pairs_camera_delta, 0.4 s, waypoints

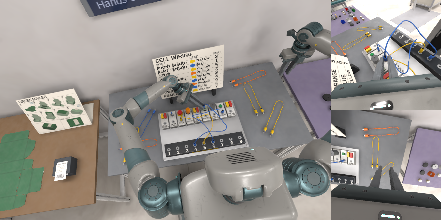R 638 -203 1005, 15 46 88, 98 -19 -7, 26. L 225 -27 1142, 78 52 36, -38 84 -38, 14. Base. Camera 1163, -15 -46 -88

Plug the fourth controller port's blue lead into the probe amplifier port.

R: position x=+0 y=-1 z=+0 | L: position x=+17 y=+24 z=+42 rotation rx=+0.2 ry=-0.1 rz=-0.3 grip=-14 | base forward=+0 left=+0 turn_left=+0.0
